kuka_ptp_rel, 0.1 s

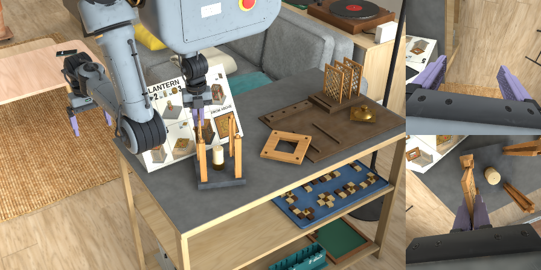R joints 65 11 -125 109 -59 -36 27, 211 -59 1058, 1 0 -100, -38 -93 0, 10. L joints -27 -2 6 126 4 -100 -10, 275 280 1131, 0 0 -100, 0 100 0, 94. Torso joints 785. Base. Camera -991 533 1966, 72 -36 -59, -48 -87 -5

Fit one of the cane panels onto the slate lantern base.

R: PTP_REL {A1 -0.22, A2 -0.03, A3 -0.10, A4 -0.35, A5 0.28, A6 -0.06, A7 -0.34}
R: GRIP(6.6)
